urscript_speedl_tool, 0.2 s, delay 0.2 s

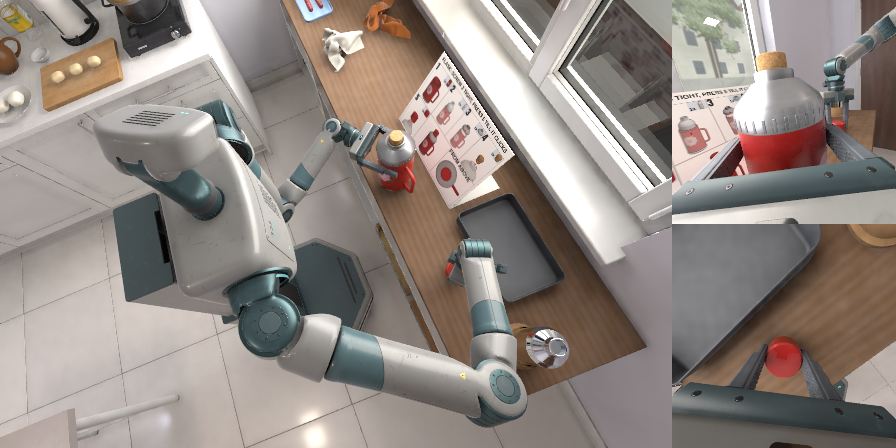R 225 1148 210, 0 100 1, -49 0 -87, 59. L 70 1007 561, 87 0 -49, -49 0 -87, 118. Base. Camera 1174, -14 94 32, 99 15 0

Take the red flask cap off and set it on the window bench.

speedl(in_tool([-0.005, -0.002, 0.007, 0.00, 0.00, 0.00]), a=5) # right
rq_move(156) # right
speedl(in_tool([0.000, 0.000, 0.000, 0.00, 0.00, 0.00]), a=5) # left
rq_move(40) # left
set_base([0.000, 0.000, 0.00])
